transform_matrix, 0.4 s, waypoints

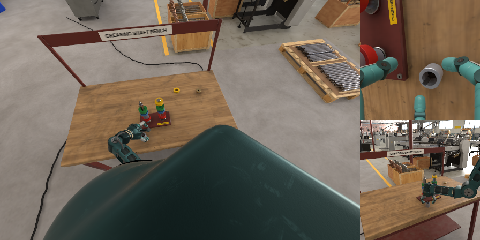R 477 -168 62, 9 -40 -91, -21 89 -41, 73, tips 0 -45 153, 39 22 152, -39 23 152. Base. Camera 71 -51 852, 31 -38 -87, -78 -63 0
matrix: -0.972 -0.213 0.094 0.477 -0.233 0.888 -0.396 -0.168 0.001 -0.407 -0.914 0.062; gripper: 0.073; thumb: 0.000 -0.045 0.153; index: 0.039 0.022 0.152; middle: -0.039 0.023 0.152
base: 0.000 0.000 0.000

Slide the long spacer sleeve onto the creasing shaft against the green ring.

matrix: -0.989 -0.131 0.064 0.477 -0.146 0.900 -0.410 -0.168 -0.004 -0.415 -0.910 0.043; gripper: 0.055; thumb: 0.000 -0.035 0.152; index: 0.029 0.017 0.151; middle: -0.029 0.017 0.151
